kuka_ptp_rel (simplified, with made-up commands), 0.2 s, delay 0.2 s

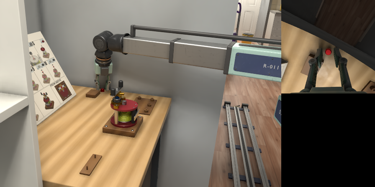R joints 20 89 175 175 -11 -80 49, 832 -325 21, 9 -23 -97, -93 -38 0, 30. Torso joints 620. Base. Camera 557 847 466, 8 -93 -36, -99 -10 4

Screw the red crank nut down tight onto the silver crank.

GRIP(10.6)
